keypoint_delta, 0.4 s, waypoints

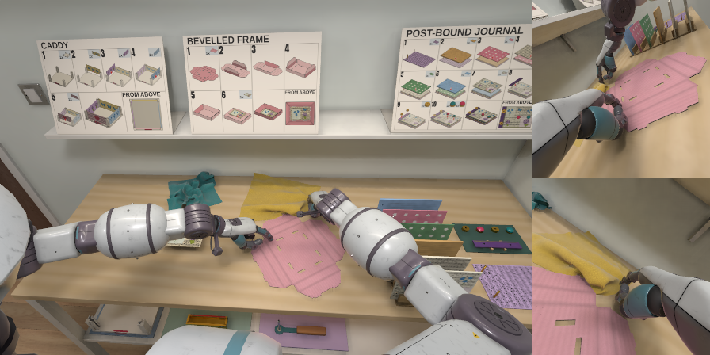R 146 849 751, -1 99 11, 3 -11 99, 0, tips 44 96 117, 43 137 149, 7 50 80. L -106 848 629, 7 100 5, -81 9 -58, 0, tips 45 -96 117, 41 -140 148, 8 -50 80. Base. Camera 1653, -3 65 76, 100 5 0

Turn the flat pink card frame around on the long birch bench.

R517510516503499490503501490t500500500i495499500m500500500 L502511502490499494490501494t500500500i499522506m500500500 B500500500
